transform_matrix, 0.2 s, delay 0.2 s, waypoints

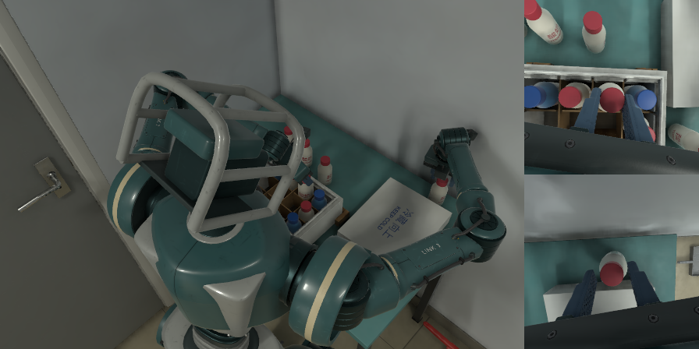R 639 -281 892, 26 -2 -97, -9 -100 0, 42. L 428 53 931, 38 -17 -91, -42 -91 0, 29. Base. Camera -251 -338 1883, 51 40 -76, 53 -84 -9
right matrix: 0.962 -0.087 0.258 0.639 -0.084 -0.996 -0.021 -0.281 0.259 -0.002 -0.966 0.892; gripper: 0.042
left matrix: 0.825 -0.416 0.383 0.428 -0.377 -0.909 -0.175 0.053 0.421 -0.001 -0.907 0.931; gripper: 0.029
base: 0.000 0.000 0.000

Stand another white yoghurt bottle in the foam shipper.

right matrix: 0.962 -0.083 0.259 0.638 -0.081 -0.997 -0.020 -0.282 0.260 -0.002 -0.966 0.882; gripper: 0.043
left matrix: 0.825 -0.416 0.384 0.427 -0.377 -0.910 -0.176 0.053 0.422 0.000 -0.907 0.902; gripper: 0.000
base: -0.001 0.000 0.000
